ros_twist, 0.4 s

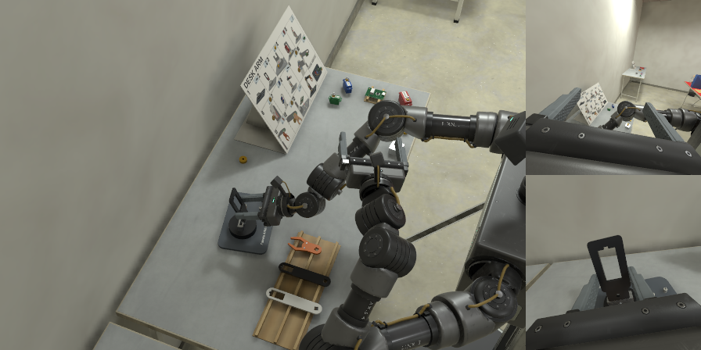R 759 85 116, 92 23 -31, 24 -97 0, 51. L 403 119 604, 42 -91 -7, -90 -40 -15, 110. Base. Camera 176 1032 1657, 30 -55 -78, -90 -44 -3

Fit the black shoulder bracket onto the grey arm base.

right_twist: {linear: {x: 0.001, y: 0.000, z: -0.002}, angular: {x: 0.00, y: 0.00, z: 0.00}}
right_gripper: {position: 0.041}
left_twist: {linear: {x: 0.000, y: 0.000, z: 0.000}, angular: {x: 0.00, y: 0.00, z: 0.00}}
left_gripper: {position: 0.110}
cmd_vel: {linear: {x: 0.000, y: 0.000}, angular: {z: 0.000}}
